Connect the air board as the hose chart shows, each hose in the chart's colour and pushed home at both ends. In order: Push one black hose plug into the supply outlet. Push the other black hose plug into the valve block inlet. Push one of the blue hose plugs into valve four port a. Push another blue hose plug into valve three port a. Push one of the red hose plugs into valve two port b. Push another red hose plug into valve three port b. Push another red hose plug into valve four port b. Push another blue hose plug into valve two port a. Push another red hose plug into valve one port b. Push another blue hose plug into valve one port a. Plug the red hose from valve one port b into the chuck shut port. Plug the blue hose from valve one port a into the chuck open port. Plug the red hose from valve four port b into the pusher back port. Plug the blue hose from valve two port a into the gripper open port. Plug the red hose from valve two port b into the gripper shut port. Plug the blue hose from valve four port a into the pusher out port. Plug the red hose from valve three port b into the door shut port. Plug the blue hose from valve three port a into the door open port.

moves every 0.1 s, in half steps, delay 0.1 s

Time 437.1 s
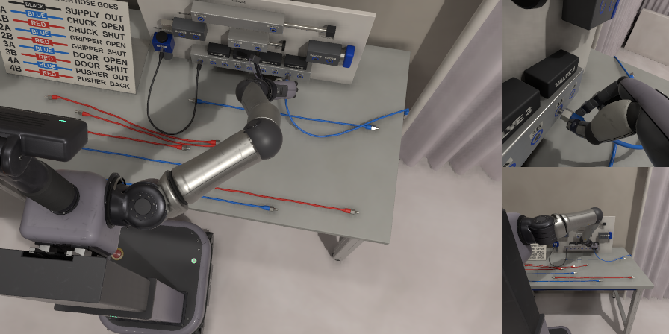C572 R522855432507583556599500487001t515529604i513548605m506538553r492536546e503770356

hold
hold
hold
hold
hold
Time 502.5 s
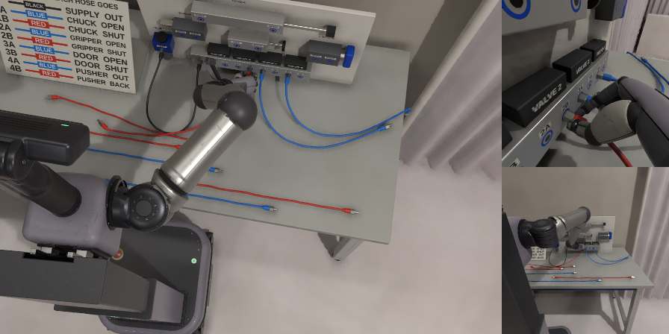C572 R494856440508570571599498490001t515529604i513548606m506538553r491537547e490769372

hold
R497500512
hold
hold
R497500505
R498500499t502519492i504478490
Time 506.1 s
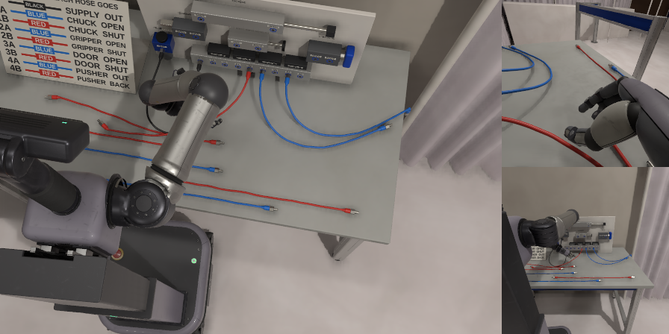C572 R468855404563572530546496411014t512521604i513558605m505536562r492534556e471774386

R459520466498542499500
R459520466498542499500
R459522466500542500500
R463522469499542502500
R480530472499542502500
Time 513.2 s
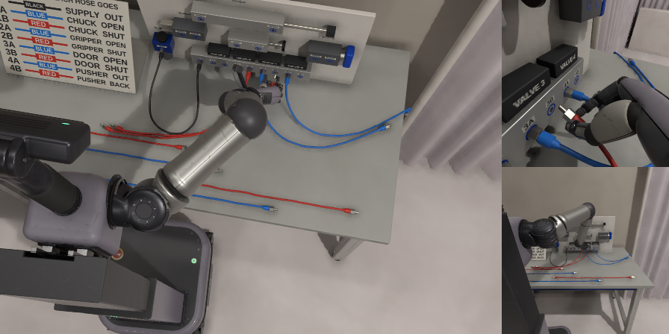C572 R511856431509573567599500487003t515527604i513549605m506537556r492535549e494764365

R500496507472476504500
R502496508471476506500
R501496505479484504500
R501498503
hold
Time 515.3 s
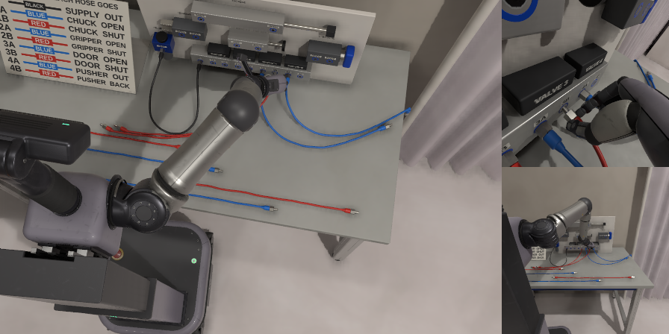C572 R512855435494587549600502508002t515528604i513548605m506538553r492536547e490758367

Ri503486494
hold
R497500505
Rt500507498i501492498
R498502508t500504499i500496499m499499501r500499502
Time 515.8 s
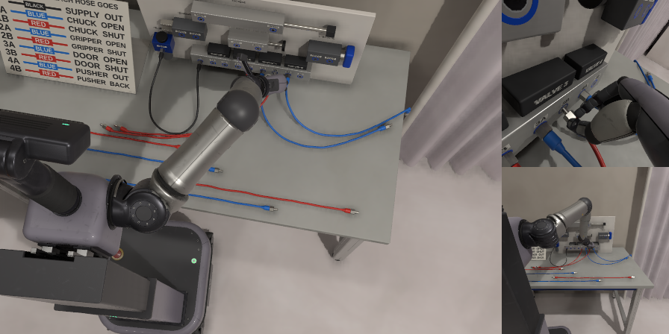C572 R512855435494587549600502508000t515531604i515546604m506538553r492536547e490758367

R497504510m499499503
hold
Rr500500502
hold
hold
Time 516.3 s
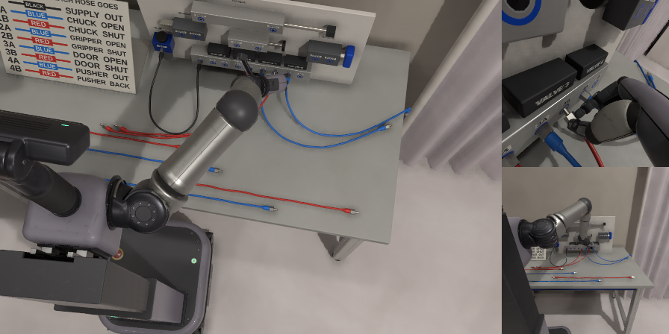C572 R512855436494587549600502508000t514530604i514547605m505537556r492535550e490758368

R497500505
R498496503t502505498m500500501
R498494503t503505498
R500494504
R500496504t502505499
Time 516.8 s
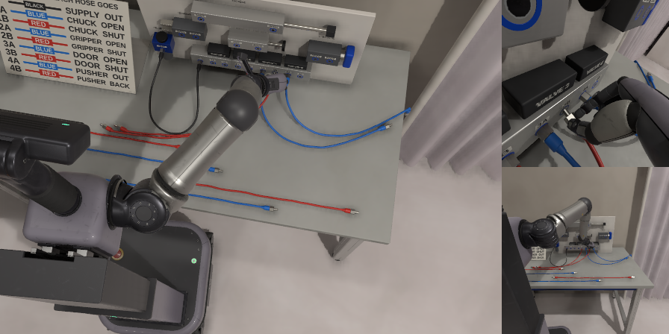C572 R512854436494587549600502508000t516531603i514546605m505537557r492535550e490757367

R500498504
R498500503t497502500i500496499
R497500505
hold
R498502503m500500499
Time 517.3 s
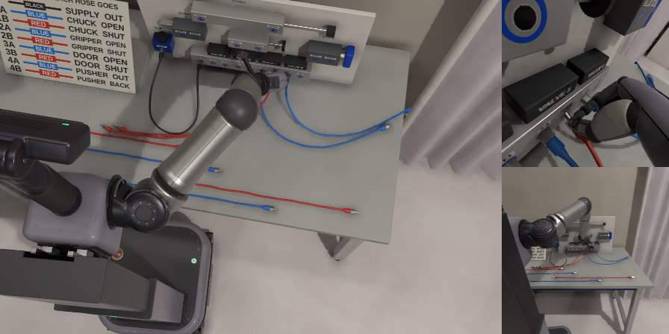C572 R513854437494587549600502508000t514533603i514543604m505537557r492535550e489757368

Rt499502499
hold
hold
R497498501t499501499i500499499m500500501
R496496500502500501500t499498500i500503500m500500502r500499502
R496500495507508500500t499490501i499512501m500500504r500499504
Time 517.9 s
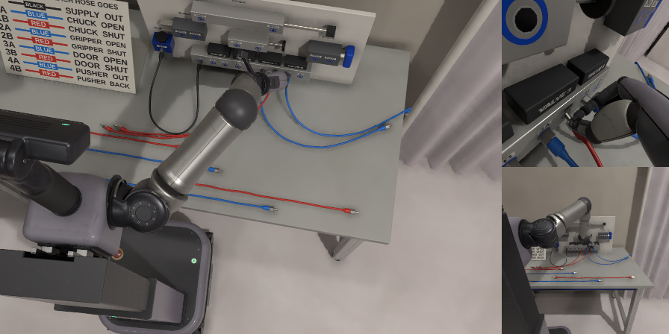C572 R513854437494587549600502508000t514532603i514544604m505537557r492535551e489757368

R493504491515516498500t499488502i499514502m500500505r500499504
R492510486521522496500i499512501m500499503r500499503
R492512486524524495500m500500502r500500502
R492512486524524495500i499502500
R493510489524522495500
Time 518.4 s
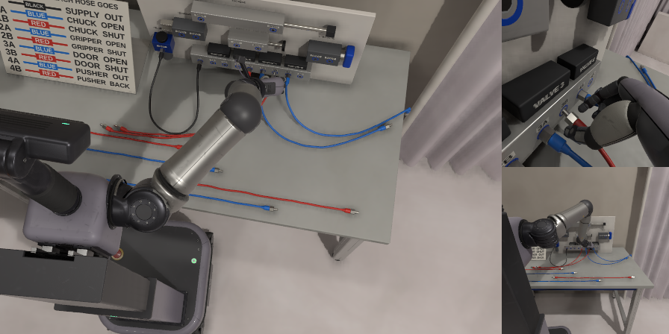C572 R512856435506578562600500491014t513521605i513558605m505537562r492534556e492762367

R495506492515516498500
hold
R497498498503502499500
hold
hold
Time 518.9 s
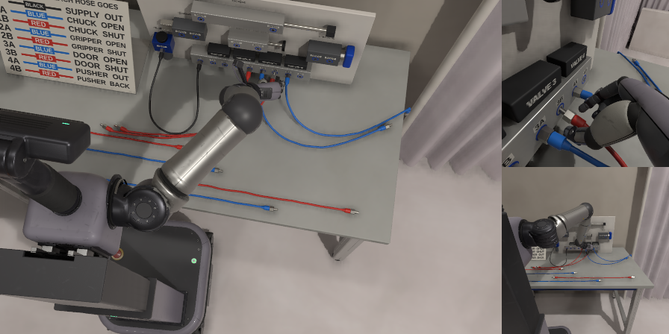C572 R511856434509575566599499486014t513520605i512559605m505537562r492534556e492764368

R496504500513508498500t499503500i500498500
R493508500521514496500t499506500i500495500
R493508500520512498500t500507500i501494500
Rt500506500i500494500
Rt500506500i500494500
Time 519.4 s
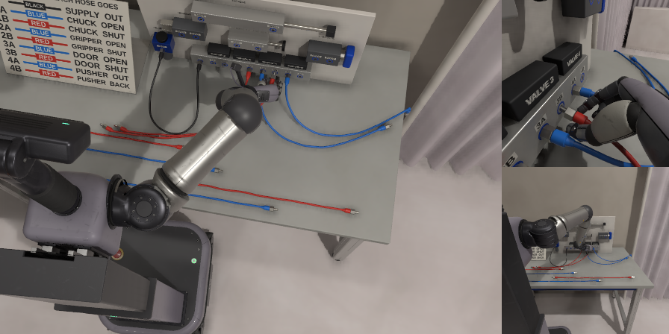C572 R511858435515567572598500480005t513527605i513553606m505537562r492534556e492768369

Rt500506500i500494500
Rt500502499i500497499
Rt501507497i501492497m500500499r500500499
Rt501513495i502487495m500500497r500500497
Rt502517493i503484493
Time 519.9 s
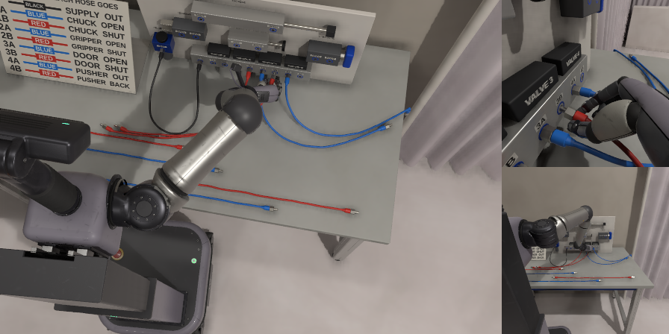C572 R511858435515567572598500480000t513530604i513549605m505537561r492534555e492768369

Rt502517494i503484494m500500497
R498498499501502498500m500500497r500500498
Rt501509497i501492497r500500498
Rt501507497i501493497m500500497r500500498
R498498499500500500500t501503499i500497499r500500498
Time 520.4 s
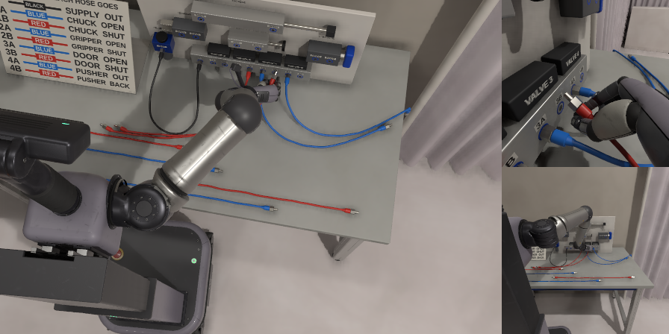C572 R511858435516567572598500479000t513536603i514544604m505537557r492534551e492768370

Rm500500498r500500498
R498494499493498500500m500500498r500500498
R500490500487496502500m500500498r500501498
R502486501482494503500m500501498
R503486499482494503500r500501499
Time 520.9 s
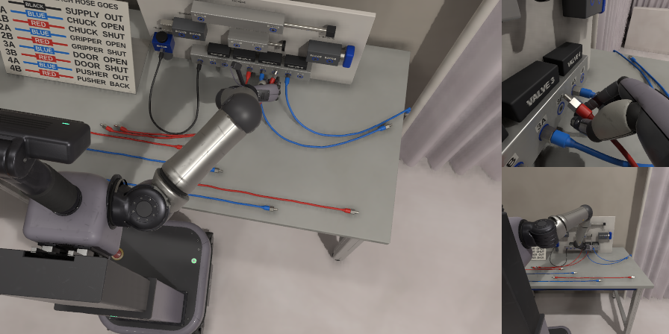C572 R511857435513572568598500481000t513535603i514544604m505537553r492535548e491766369

R502490501487496502500r500501499
R501494503493498500500
R500498504
R500498504
hold
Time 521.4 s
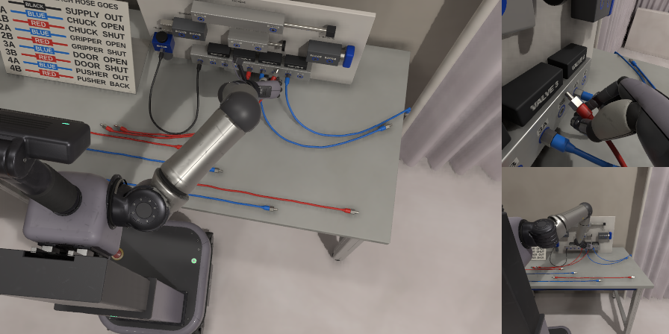C572 R511856435512576564599499483000t513535603i514544604m505538553r492536547e491764369

R499498502
hold
hold
hold
R498492492500508500500
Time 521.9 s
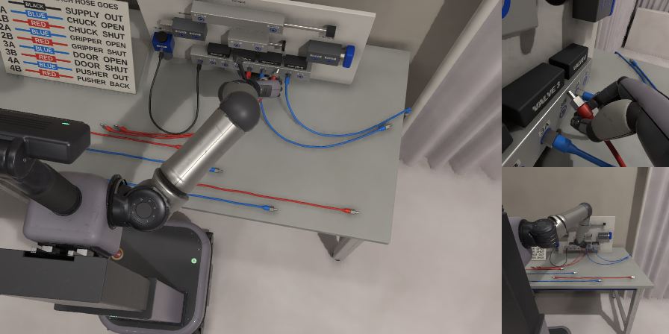C572 R512856436512576564599499483000t513535603i514544604m505538553r492536547e491764369

R497486482500516500500
R494480471500524500500
R494478464500530500500e502490492
R497482459500536500500
R501490456501538498500
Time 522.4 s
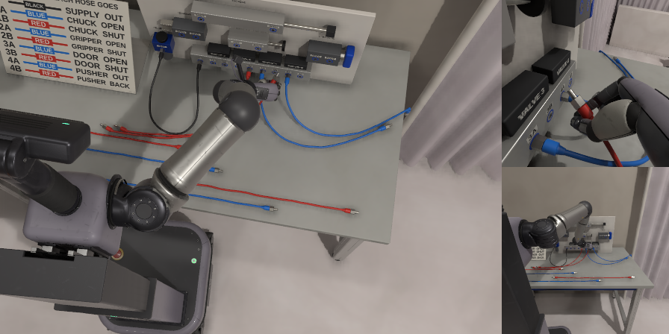C572 R511853430523576561594500466000t513535603i514544604m505538553r492536547e491762368

R501494456501538498500
R500496458501538498500
R500496458501538498500
R502496457501538498500
R505496456501538498500
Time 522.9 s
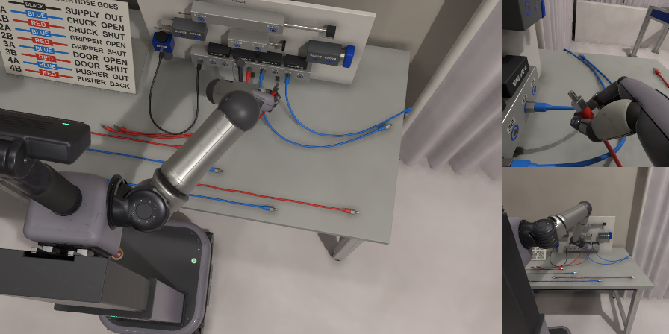C572 R513852419542575552579499438000t513535603i514544604m505538553r492536547e490762369

R505498456501538498500
R503504453501538498500
R501508452499538497500
R499510451499538497500
R497512450499536497500
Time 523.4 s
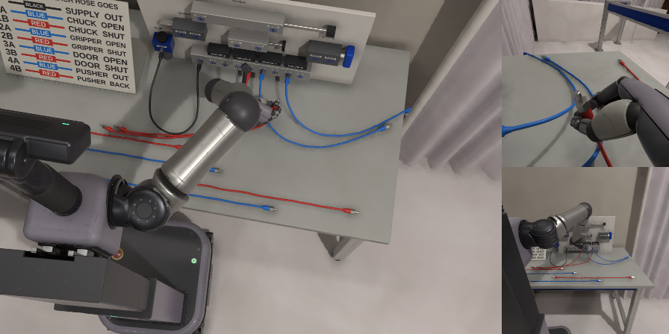C572 R514853409555574539560498420000t513535603i514544604m505538553r492536547e491764369

R497512450499536497500t500499502i500502502m500498509r500498508
R497510450498538496500t500500502i500500502
R498510452498538496500t500502501i500503501
R498510452498538496500t500505500i500502500
R498516452499538497500t500506498i501492497
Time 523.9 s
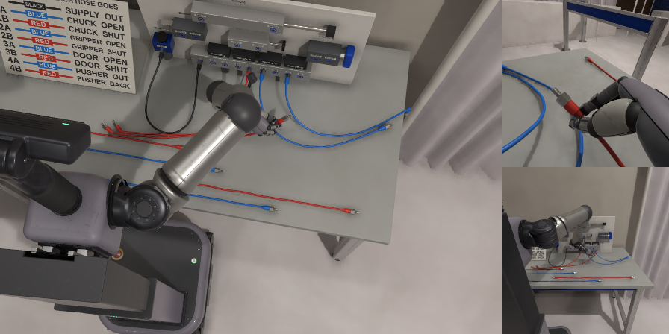C572 R514856398565573522535496406000t513533605i514547607m505536562r492534555e491768370

R496522451500538496500t501512496i502486495m500500499r500500499
R494528452499538495500t502516494i503482493m500500497r500500497
R491532453499536495500t502518493i503483493
R490532454498536496500t502519493m500500497
R491534457498536496500t502520493i503484493m500500497r500500498
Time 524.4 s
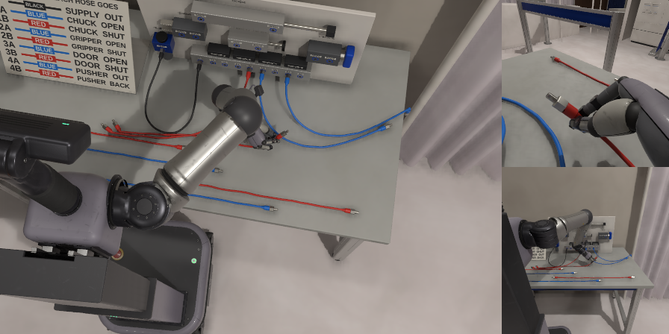C572 R513862387571571502507495400000t512535605i514542605m505536559r492534552e492774371

R491538460499534497500r500500498
R494542464499528497500t502519493m500500497r500500498
R493538473500520500500i503482492r500500498
R494530483500512500500i503483492m500500498
R496518491500506500500t502511496i502490496m500500501r500501500
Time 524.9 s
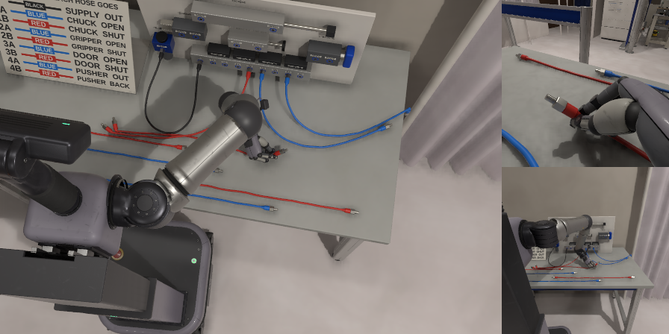C572 R512870380570570487487494401000t512536605i515542605m505536555r492534549e492781372

Rt501495499i499507500m500500505r500500504
Rt500485500i497518501m500499506r500499505
Rt500482500i498517500m500500505r500500505
Ri498513499m500501503r500500503
R498498499t499490499i499504499m500501501
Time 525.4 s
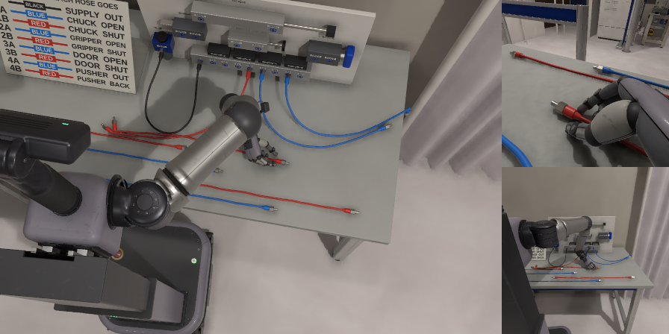C572 R512871379570570486486494401016t513520605i513560605m505536562r492534555e491782372

Rt499494499m500501501
Ri500499500m500500501
hold
Rt499499500
Rt499500500
Rt499501500
Rt499502500
R498498499500502500500t499503500i500498500
R505498496502512497500t500504500
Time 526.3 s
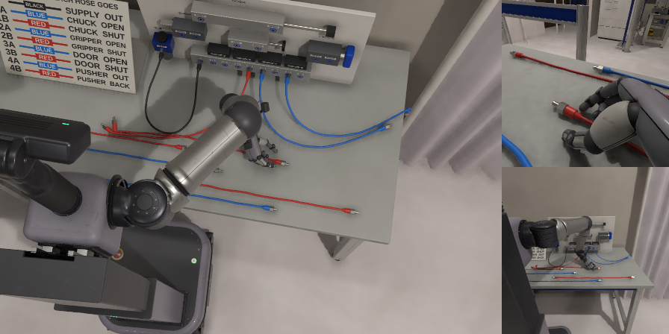C572 R512871379570570486486494401018t513517604i513560605m505536562r492534555e492782372

R514498492503522495500t500502500i500497500
R521500489504526493500t501508499i501491498m500500498r500500498
R522504487503524495500t501514497i502485496m500500497
R515506490502516497500t500500501i500499500m500500501r500500501
R506506494i499508502m500500502
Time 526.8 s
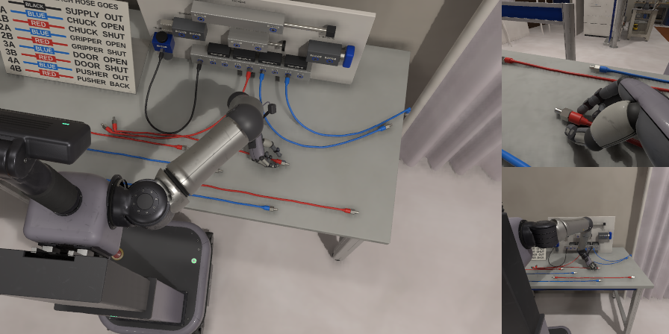C572 R515872377570568477472497404003t513527603i514549603m505536560r492534554e493785370

Rt499493502i499511503r500500501
Rt498493501i499506501
R501504498t497494501
Rt497494501i499503500
Rt496495500i499504500
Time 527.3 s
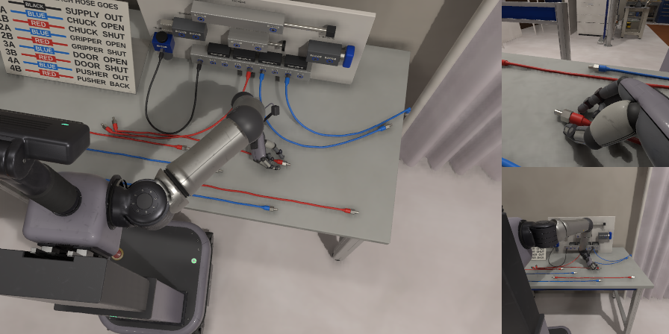C572 R516872377570567476469497405012t515521604i513557605m505536563r492534555e493785370

Rt496495500
R500504500t495495500
Rr500500501
R500502500t496498500i499501500
R503500499507502497500t498504499i500496499m500500499r500500499
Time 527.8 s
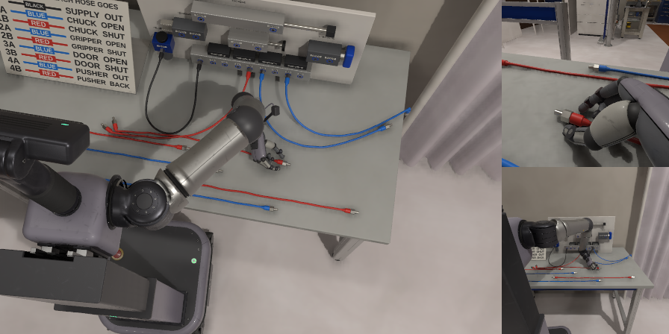C572 R516872377570567476469497405014t515521604i513558605m505536563r492534555e493785370

R505498499512502496500t499509498i501491498m500500497r500500497
R505500499t499512497i501489497
R502504497505500499500t500509498i501492498m500500497r500500498
Rt499492502i499508502m500500502r500500502
Rt499490502i499510503m500500502r500500503
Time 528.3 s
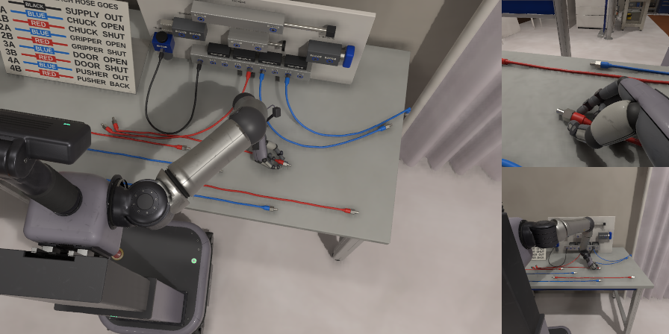C572 R517872377571567479469503405003t514528603i514550603m506536559r492534553e494784369

R498502499t498492502m500500503r500500504
Rt499503500i499501501m500500501r500500501
Rt500512497i500494498m500500498r500500498
Rt501517496i501489497
Ri501489497m500500497r500500497
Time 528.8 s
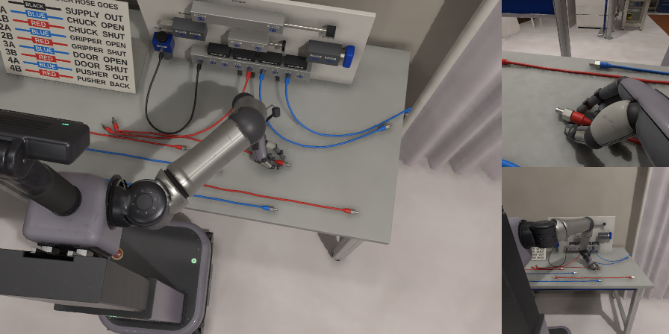C572 R517872376571567478468503405003t514528603i514551604m506536561r492534554e494784369

Rm500500497
Rt500510497i501491497r500500498
Ri501490497m500500497r500500498
Rt500511497r500500498
hold
Rm500500498r500500498
R500492500
R499476502
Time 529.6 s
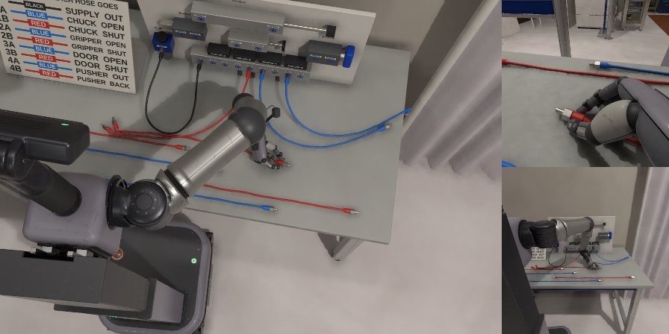C572 R517872376571567478468503405001t514529604i514550604m506536555r492534550e494783369

R499460506500492500500t501512496i502488496m500501498r500501498
R496454511500480500500t501507498i501492498
R495456516497470501500t500503499i500496499r500501499
R495462520497464501500m500500501r500501500
R496464523497462501500
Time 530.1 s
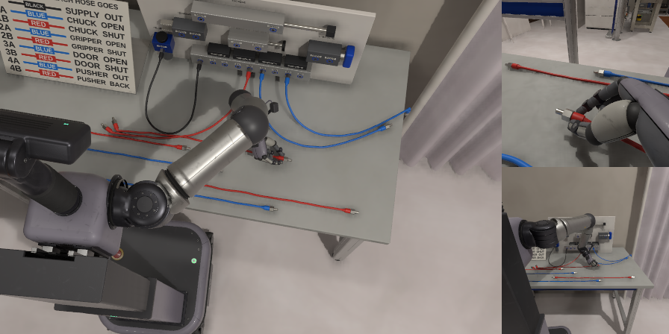C572 R516864379573568487480502402003t513529604i513551605m506537553r492535547e495776367

R494466522499460502500t501505499i501495499r500501501
R494464522499460502500
R496466523497460501500
R497466524497460501500
R498466522497460501500e505472484
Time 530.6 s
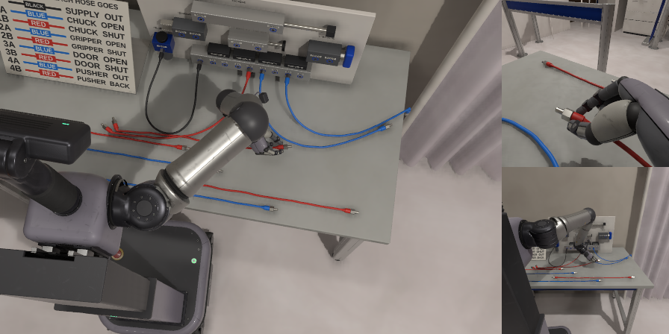C572 R516857385572568508510501401003t513529604i513551605m506537554r492536548e495769366

R497468524497460501500
R495474527497460501500
R493480531497460501500
R491486534499460502500
R493490535499460502500
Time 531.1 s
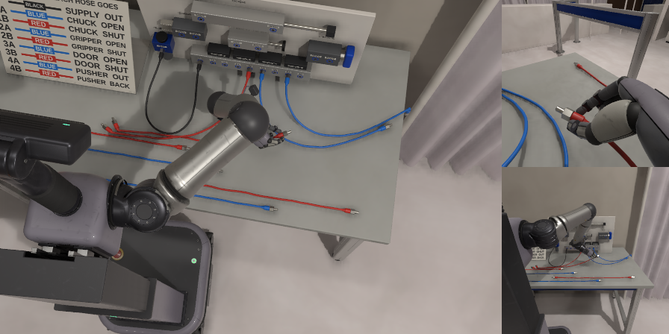C572 R515852392566570528540499408003t514529604i513551605m506537554r492536548e495763364

R493492535499460502500
R495494536497460501500
R495494536497460501500
R496494535497460501500
R495492536499460502500
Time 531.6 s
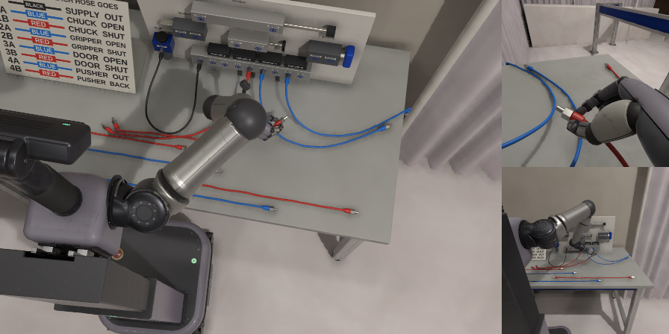C572 R514850401553571547568498427003t514529604i513551605m506537554r492536548e494760364

R495490536499460502500t499506498i500494498m500500501
R496490537499460502500
R497492536497460501500
R495492536497460501500
R494498541497460501500
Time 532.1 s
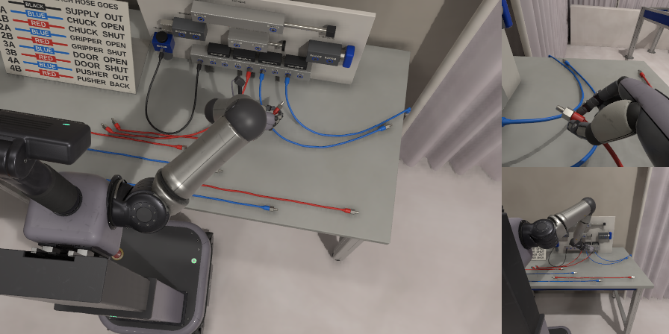C572 R513849409537572558585498448002t513529604i513551605m506537555r492536548e494757362

R494504545499460502500
R494514550499460502500
R494520552498460503500i501493498
R493524554496460502500t500508498i501492498m500500499
R494524557497460501500t500509497i501491497r500500499
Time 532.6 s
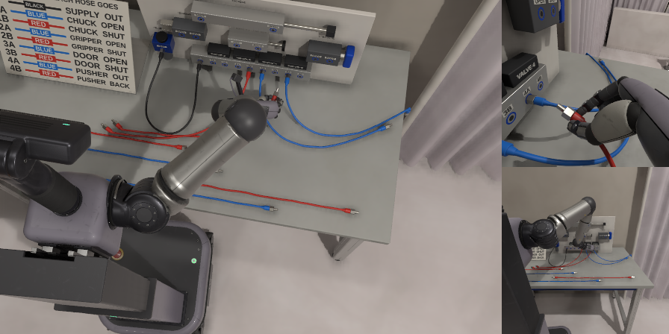C572 R512852420517574565597499476002t513529604i513550605m506537555r492536548e494758362

R496520554499466502500t501511497i502490497
R499516548499474502500t501512496i502488496m500501499
R503508534t501513495i503487495
Ri502487495
Rt500508498i501491497r500500499
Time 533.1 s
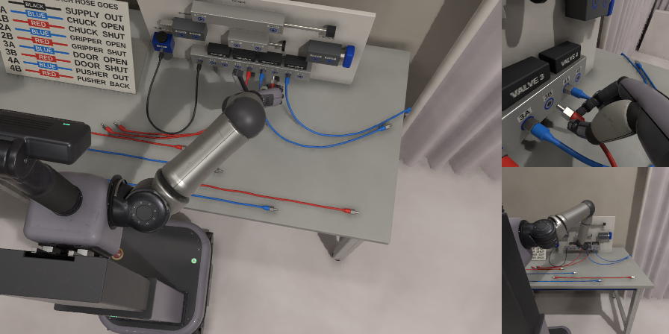C572 R511856431503575566600500496002t514530604i514550605m506538553r492536548e493761365

Rt500505499i500495498
R498498499m500499501r500500501
hold
hold
hold
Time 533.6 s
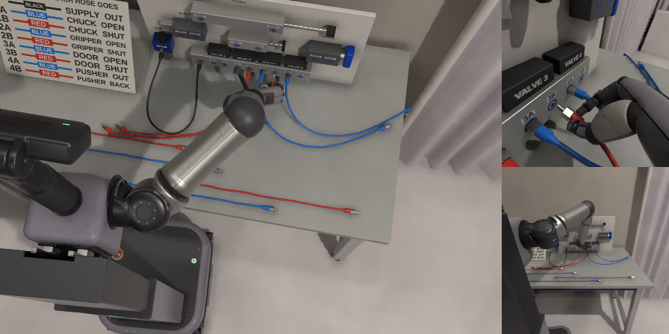C572 R511856431503575566600500496002t513528605i513550605m506537554r492536548e493761365

hold
hold
hold
hold
hold
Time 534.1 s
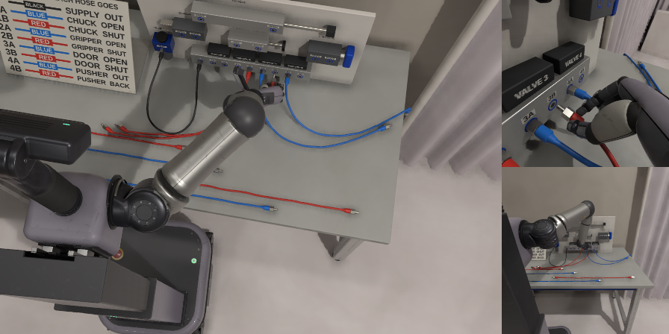C572 R511856431503575566600500496002t513529605i513550605m506537554r492536548e493761365

hold
hold
hold
hold
hold
hold
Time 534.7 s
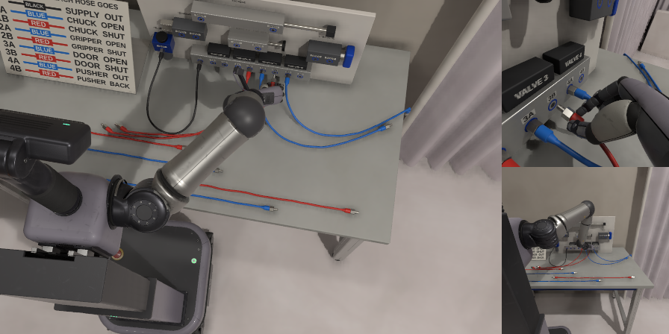C572 R511856431503575566600500496002t513529605i513550605m506537554r492536548e493761365

hold
hold
hold
hold
R498498499500498500500
